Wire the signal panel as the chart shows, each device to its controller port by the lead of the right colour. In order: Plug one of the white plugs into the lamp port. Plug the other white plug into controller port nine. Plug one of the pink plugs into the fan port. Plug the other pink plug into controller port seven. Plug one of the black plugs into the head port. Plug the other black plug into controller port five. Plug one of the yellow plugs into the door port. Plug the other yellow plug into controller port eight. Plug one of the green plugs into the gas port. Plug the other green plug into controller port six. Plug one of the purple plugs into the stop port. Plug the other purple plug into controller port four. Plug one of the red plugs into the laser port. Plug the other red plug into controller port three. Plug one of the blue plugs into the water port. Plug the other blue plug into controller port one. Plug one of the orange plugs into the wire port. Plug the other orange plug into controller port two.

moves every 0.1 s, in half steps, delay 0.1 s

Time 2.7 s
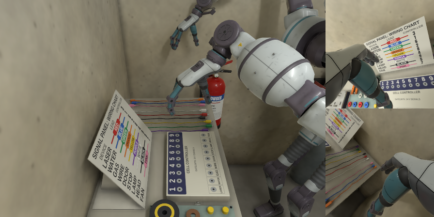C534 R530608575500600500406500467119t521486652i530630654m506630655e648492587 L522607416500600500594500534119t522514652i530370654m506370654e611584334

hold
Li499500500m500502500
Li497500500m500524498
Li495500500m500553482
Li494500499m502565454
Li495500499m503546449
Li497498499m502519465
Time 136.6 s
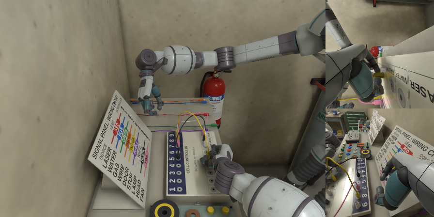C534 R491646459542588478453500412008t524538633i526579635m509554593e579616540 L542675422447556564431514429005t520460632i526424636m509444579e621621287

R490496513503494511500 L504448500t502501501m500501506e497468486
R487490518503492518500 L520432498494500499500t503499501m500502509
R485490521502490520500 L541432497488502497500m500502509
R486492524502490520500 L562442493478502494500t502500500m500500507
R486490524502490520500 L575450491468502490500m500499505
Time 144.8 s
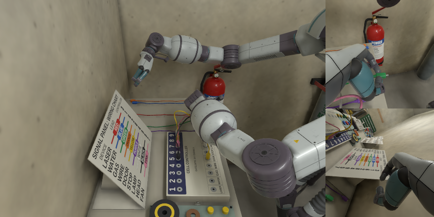C534 R463632492444577471505468405008t524538633i526579635m509554593e595625556 L565674484548587501502500400001t524457633i527429636m509444579e566612350

R526566469499512525500 L515458490502508524500t502486494i503513492
R531574467501514526500e568566511 L521456489501512529500i503514492
R535574469502514524500e568558511 L523456488500516531500
R536568479500512519500 L523460488502518532500
R533560487502508513500 L523470488503518530500
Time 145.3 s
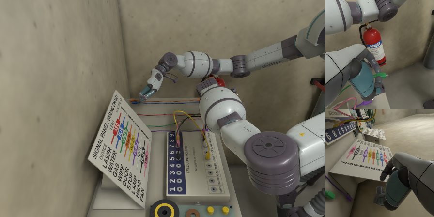C534 R470649485426564479501469405008t524538633i526579635m509554593e612640559 L569663481526597498492500400000t524457633i528428636m509444579e563600345

R531554495505508508500 L523476488503518530500t502488495i502513493e495464485
R529546499509506505500 L521478489505520531500t502487494i502514492e494466487
R529542501514506504500 L522482490508520530500t502486494e499474486
R530538504520506502500 L523490488507520527500t501490496i500511494m500500499
R527530505522506502500 L521490489509522528500t501494497i500507496
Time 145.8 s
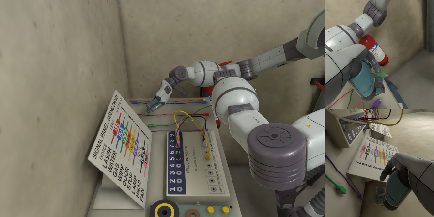C534 R477662484421561489496477403008t524538633i526579635m509554593e621644562 L573658479498600501475500403000t524457633i528428636m509444579e563593341

R530532509526506499500 L519496492507518523500
R534534513532506498500 L512500496504510512500
R526522515527504498500
R513512510
R503504502504502498500 L500502500500500500500
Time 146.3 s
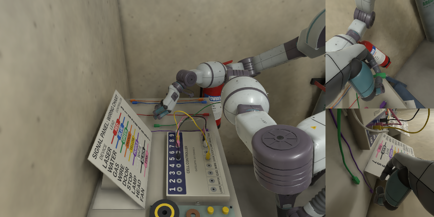C534 R485669488421561506492499400008t524538633i526579635m509554593e624642566 L576657478485599506465500406001t523457633i527429636m509444578e564592339

hold
hold
hold
hold
hold
hold
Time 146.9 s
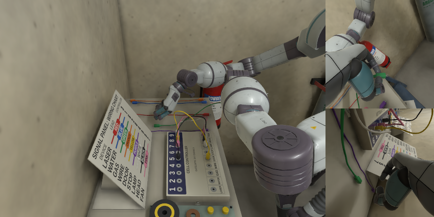C534 R485669488422562507491500400008t524538633i526579635m509554593e624642566 L576657478485599506465500406001t523457633i527429636m509444578e564592339

hold
R505522499500490504500
R510544499500480507500
R510558503500482507500
R504550505500488507500
R503546502
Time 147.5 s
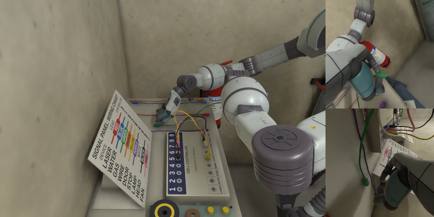C534 R486679488418558498502500400008t524538633i526579635m509554593e627642568 L576657478485599506465500406001t523457633i527429636m509444578e564593339

R501540498
R501534498500498500500
R500528500
R500520500
R500516500
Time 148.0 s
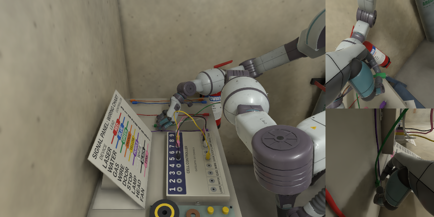C534 R486687488418557497504500400008t524538633i526579635m509554593e627645566 L576657478485599506465500406001t523457633i527429636m509444578e564592339

R500510500
R500504500
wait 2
Rt500501500i500498500
R500502500500498500500t500504500i501495500
hold
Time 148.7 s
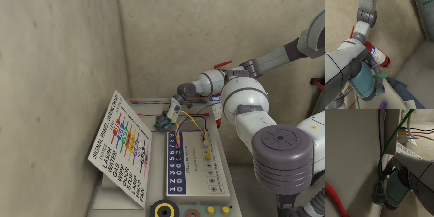C534 R487688488418557496504500400008t524538633i526578635m509554593e628645565 L576657478485599506465500406001t523457633i527429636m509444578e564593339

Rt500504500i501495500
R499502502t500503500i501495500
Ri501495500
Rt500501499i500497499
Rt501505497i501493497m500500497
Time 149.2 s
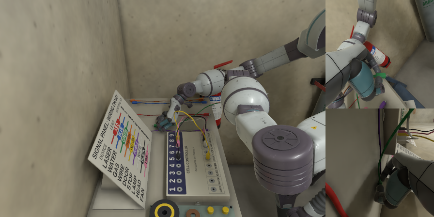C534 R487688487418557496505499400001t524542634i527573636m509554593e627645565 L576657477485599506465500406001t523457633i527429636m509444578e564593339

R499496502501500498500t501510495i502489494m500499496 Lt501492497i502509496m500500501
R504474500500500496500t502516492i503484491m500500496 Lt501491497i502509495
R507450497501502494500t502517491i503483490m500500496 L498498499499500502500
R510434492501506487500t502513494i503487493m500500496
R513434489501512479500t501509496i500491495m500500496 L495496492501500503500
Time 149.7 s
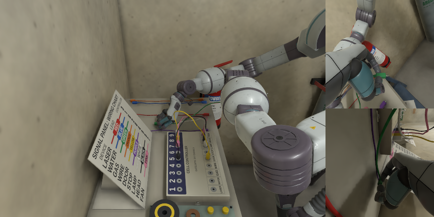C534 R487683487419559496504500400000t524543633i529572635m509554588e627643567 L575657477484599506465500406000t523457633i528429636m509444579e564592339

R510442487500518477500t501509496m500500496 L483490478502500504500
R507458488498524476500t502510496i500490495m500500496 L474484466503500507500
R505466487497528477500t502509496i501491495m500500496 L473484460504500509500
R504470489497530477500t501508497i501492496m500501497 L474484461504500509500
R503472490496532479500t502509496i502490495 L476484462502500508500
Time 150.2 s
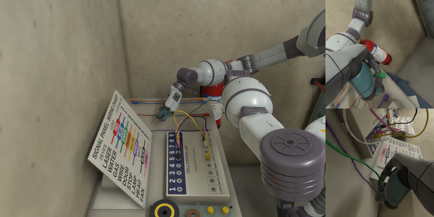C534 R490670485433574509487500401000t523543633i527572635m509554581e621639567 L571654472479598508465500406000t523457633i528429636m509444579e566590332

R504474489494532478500t502511495i502489494m500502499 L477486465502500508500e516480461
R504478489493530477500t502509496i502490495m500501499 L478488463502500508500
R501476487491528476500 L480488460502500508500
R500476484490526473500t501508497i501492496 L483490455502500508500
R498474480489524472500t501509496i501490495 L484492453504500509500
